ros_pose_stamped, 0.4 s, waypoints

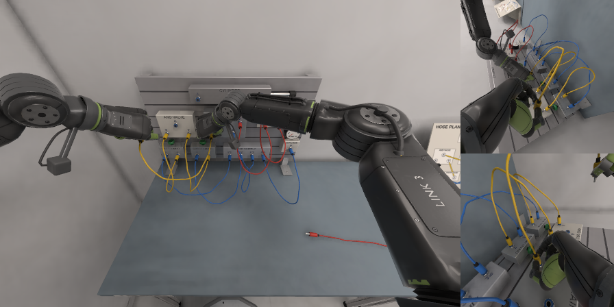R 625 77 1097, 66 -8 -75, -9 98 -18, 2, tips 18 34 107, 18 58 108, 6 45 62, -10 43 56, -22 42 50. L 489 261 1183, 67 27 -70, -20 96 17, 3, tips 17 -34 106, 19 -58 108, 7 -45 64, -10 -43 56, -22 -42 51. Base. Head 0 40. Camera 111 3 1443, 76 0 -65, 0 -100 0
right_pose: {position: {x: 0.6251, y: 0.0772, z: 1.0965}, orientation: {x: -0.072, y: 0.932, z: -0.068, w: 0.349}}
right_gripper: {position: 0.0025}
right_thumb: {thumb_x: 0.0185, thumb_y: 0.0339, thumb_z: 0.1067}
right_index: {index_x: 0.0183, index_y: 0.0576, index_z: 0.1082}
right_middle: {middle_x: 0.0061, middle_y: 0.0451, middle_z: 0.0623}
right_ring: {ring_x: -0.0098, ring_y: 0.0430, ring_z: 0.0561}
right_little: {little_x: -0.0221, little_y: 0.0416, little_z: 0.0504}
left_pose: {position: {x: 0.4894, y: 0.2606, z: 1.1835}, orientation: {x: -0.063, y: 0.919, z: 0.119, w: 0.370}}
left_gripper: {position: 0.0028}
left_thumb: {thumb_x: 0.0172, thumb_y: -0.0336, thumb_z: 0.1062}
left_index: {index_x: 0.0186, index_y: -0.0577, index_z: 0.1078}
left_middle: {middle_x: 0.0065, middle_y: -0.0451, middle_z: 0.0638}
left_ring: {ring_x: -0.0101, ring_y: -0.0432, ring_z: 0.0562}
left_little: {little_x: -0.0223, little_y: -0.0420, little_z: 0.0510}
base: {forward: 0.0000, left: 0.0000, turn_left: 0.000}
head: {pan: -0.001, tilt: 0.700}

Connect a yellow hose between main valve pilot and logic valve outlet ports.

right_pose: {position: {x: 0.6224, y: 0.0773, z: 1.0959}, orientation: {x: -0.073, y: 0.932, z: -0.068, w: 0.348}}
right_gripper: {position: 0.0124}
right_thumb: {thumb_x: 0.0182, thumb_y: 0.0259, thumb_z: 0.1062}
right_index: {index_x: 0.0171, index_y: 0.0676, index_z: 0.1078}
right_middle: {middle_x: 0.0061, middle_y: 0.0441, middle_z: 0.0654}
right_ring: {ring_x: -0.0098, ring_y: 0.0420, ring_z: 0.0581}
right_little: {little_x: -0.0221, little_y: 0.0406, little_z: 0.0514}
left_pose: {position: {x: 0.4883, y: 0.2603, z: 1.1841}, orientation: {x: -0.063, y: 0.919, z: 0.119, w: 0.371}}
left_gripper: {position: 0.0000}
left_thumb: {thumb_x: 0.0176, thumb_y: -0.0355, thumb_z: 0.1043}
left_index: {index_x: 0.0195, index_y: -0.0527, index_z: 0.1049}
left_middle: {middle_x: 0.0065, middle_y: -0.0451, middle_z: 0.0639}
left_ring: {ring_x: -0.0102, ring_y: -0.0433, ring_z: 0.0561}
left_little: {little_x: -0.0220, little_y: -0.0421, little_z: 0.0510}
base: {forward: -0.0001, left: -0.0001, turn_left: 0.000}
